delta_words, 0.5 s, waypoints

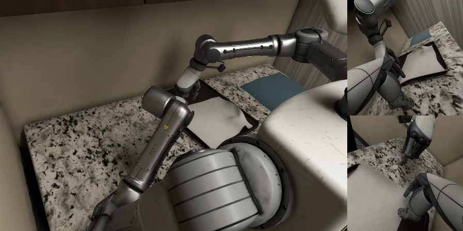R 138 663 856, 19 96 20, -75 28 -60, 21, tips 14 25 134, 16 77 135, 7 47 80, -11 44 71. L 90 649 700, 9 99 14, -43 17 -89, 42, tips 12 -11 134, 17 -91 136, 7 -47 81, -11 -44 72. Camera 766, 8 66 75, 99 -11 0

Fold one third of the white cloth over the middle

R left 74 down 31 near 28 tipaway 8 ccw 1 tipright 11 close 1t500500500i500500500m500501500r500500500 L right 131 down 47 near 11 tipnear 10 cw 25 tipleft 6 open 1t500500500i500500500m500500499r500500500
